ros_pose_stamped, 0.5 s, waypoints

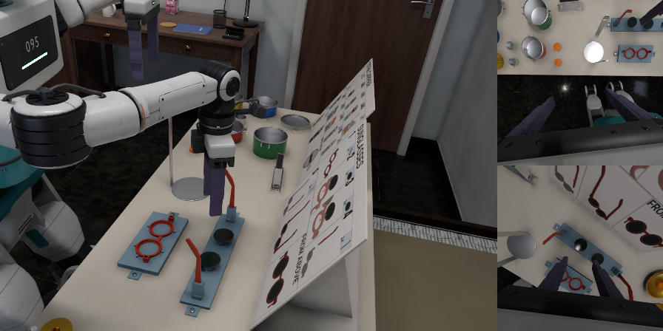R 525 -90 129, -1 0 -100, 32 -95 0, 61. L 309 211 292, 0 0 -100, 0 -100 0, 128. Camera 611 -797 659, -2 85 -53, 99 7 8
right_pose: {position: {x: 0.5252, y: -0.0898, z: 0.1285}, orientation: {x: 0.986, y: 0.164, z: -0.004, w: 0.001}}
right_gripper: {position: 0.0605}
left_pose: {position: {x: 0.3092, y: 0.2107, z: 0.2924}, orientation: {x: -1.000, y: 0.000, z: 0.000, w: 0.000}}
left_gripper: {position: 0.1280}

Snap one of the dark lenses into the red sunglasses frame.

right_pose: {position: {x: 0.5529, y: -0.0775, z: 0.0625}, orientation: {x: 0.956, y: 0.294, z: 0.001, w: -0.002}}
left_pose: {position: {x: 0.3092, y: 0.2105, z: 0.2924}, orientation: {x: -1.000, y: 0.000, z: 0.000, w: 0.000}}
